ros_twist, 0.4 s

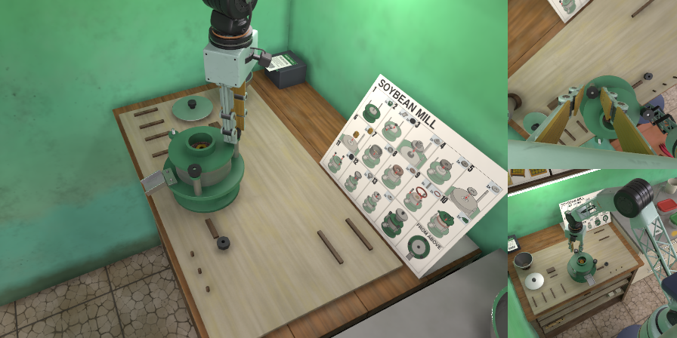R 760 251 189, 0 0 -100, -71 -70 0, 44. Base. Camera 463 -462 835, 31 62 -72, 90 -44 0

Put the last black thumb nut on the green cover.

twist: {linear: {x: -0.007, y: -0.013, z: 0.060}, angular: {x: 0.00, y: 0.00, z: 0.11}}
gripper: {position: 0.044}
cmd_vel: {linear: {x: 0.000, y: 0.000}, angular: {z: 0.000}}
